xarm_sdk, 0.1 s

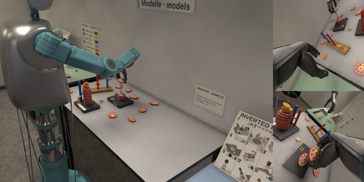R 510 12 182, -2 1 -100, -15 99 2, 62, tips 15 7 125, 21 84 126, 4 84 125. L 330 462 227, 1 0 -100, -90 44 0, 66, tips 15 -6 124, 21 -87 126, 4 -87 125. Base. Camera -146 -1298 750, 46 79 -41, 86 -51 0
right.set_servo_cartesian([510.2, 12.4, 182.2, 179.1, -1.0, -171.6])
right.set_gripper_position(552)
right.move_thumb(15.1, 6.6, 124.7)
right.move_index(20.8, 84.2, 125.8)
right.move_middle(3.9, 83.6, 125.0)
left.set_servo_cartesian([329.9, 461.9, 226.6, -179.8, 0.3, -116.4])
left.set_gripper_position(584)
left.move_thumb(15.0, -6.3, 124.3)
left.move_index(20.8, -87.1, 125.6)
left.move_middle(4.3, -87.3, 125.3)
base.move(0.0, 0.0, 0.0)

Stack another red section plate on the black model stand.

right.set_servo_cartesian([509.7, 12.7, 178.5, 179.1, -1.0, -171.7])
right.set_gripper_position(421)
right.move_thumb(15.2, 17.5, 124.6)
right.move_index(21.3, 77.7, 125.6)
right.move_middle(4.1, 80.0, 125.2)
left.set_servo_cartesian([329.9, 461.9, 226.6, -179.8, 0.3, -116.5])
left.set_gripper_position(585)
left.move_thumb(15.2, -6.1, 124.3)
left.move_index(20.8, -87.4, 125.6)
left.move_middle(4.3, -87.2, 125.3)
base.move(0.0, 0.1, 0.0)
